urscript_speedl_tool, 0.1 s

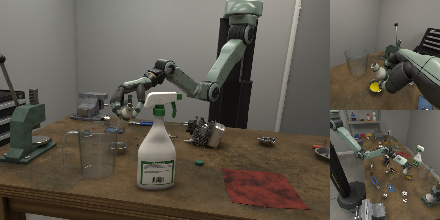R -130 235 914, -10 87 -48, -95 -23 -21, 33, tips 20 30 148, 30 83 150, 8 82 150, -13 52 67. Camera 376, 1 23 97, 100 -5 0

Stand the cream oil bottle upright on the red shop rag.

speedl(in_tool([0.086, -0.099, -0.022, 0.01, 0.47, 0.23]), a=5)
rq_move(213)
set_thumb([0.000, 0.000, 0.000])
set_index([0.000, 0.000, 0.000])
set_middle([0.000, 0.000, 0.000])
set_ring([0.000, 0.000, 0.000])
